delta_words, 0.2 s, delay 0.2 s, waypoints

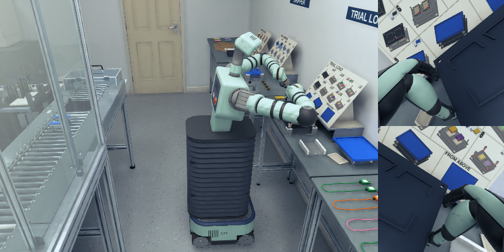R 644 752 1511, -1 97 25, 100 2 -6, 64, tips 6 2 105, 15 80 105, 3 79 105. L 638 751 1728, 0 99 -14, -99 -2 -11, 65, tips 8 -2 104, 14 -79 105, 3 -80 105. Base. Camera 877, -1 47 88, 100 3 0

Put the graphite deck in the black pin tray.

R left 2 down 10 away 2 tipleft 2 close 1t507499501i503497501m500500500 L down 10 near 2 cw 1 tipleft 1 open 3t505501500i503499501m500502500 B500499500
